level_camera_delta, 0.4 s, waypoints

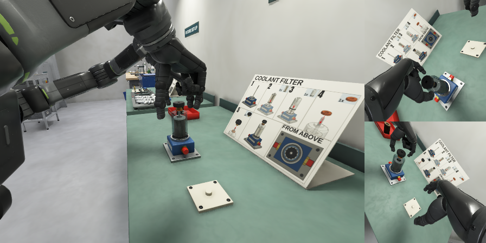R -10 94 377, 0 100 0, 68 0 73, 83, tips 15 -3 125, 24 96 126, 6 96 125, -10 40 66, -21 39 60. L -16 138 628, 0 100 1, -99 0 15, 37, tips 15 -11 124, 15 -82 125, 7 -43 74, -10 -41 65, -22 -39 59. Camera 1183, -1 32 95, 100 3 0

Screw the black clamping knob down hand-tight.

R500500500500500500501t500499500i500500500m500500500r500499499l501500500 L500500501500500500491t500494500i500505500m500500500r500500499l501500500
